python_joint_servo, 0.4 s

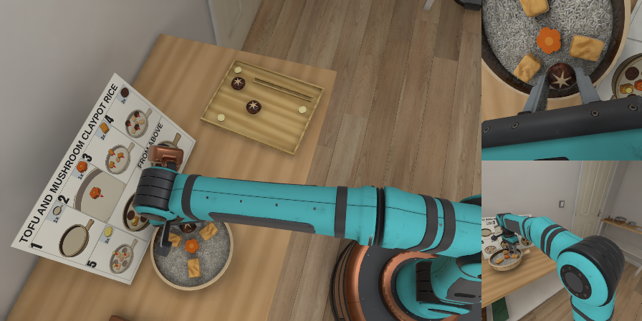R joints -4 11 89 0 80 75, 767 47 82, 0 0 -100, 94 33 0, 42. Camera 528 192 898, 17 -37 -91, -97 -25 -8
arm.servo_j([-0.068, 0.189, 1.549, -0.002, 1.401, 1.303])
arm.gripper.move(0.042)

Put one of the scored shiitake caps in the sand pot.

arm.servo_j([-0.067, 0.190, 1.574, -0.001, 1.374, 1.302])
arm.gripper.move(0.039)
